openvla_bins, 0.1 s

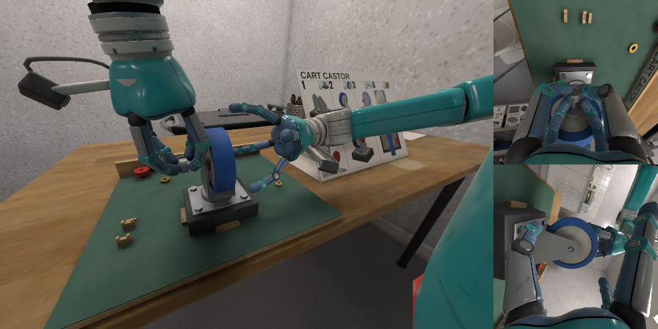R -1 -27 275, -89 24 -39, -24 -97 -6, 121, tips 0 -67 124, 96 0 109, 0 67 124, -96 0 109. L -96 -6 237, 4 79 61, -95 -16 28, 21, tips 0 14 123, 16 0 123, 0 -20 123, -18 0 122. Base. Head -41 26. Camera 228, 0 -90 -43

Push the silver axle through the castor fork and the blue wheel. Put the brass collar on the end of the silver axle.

126 122 127 139 121 123 224 128 132 128 126 128 129 128 121 129 129 128 129 127 123 125 128 128 128 77 128 128 128 128 128 128 128 129 128 129 128 128 128 128 128 128 128
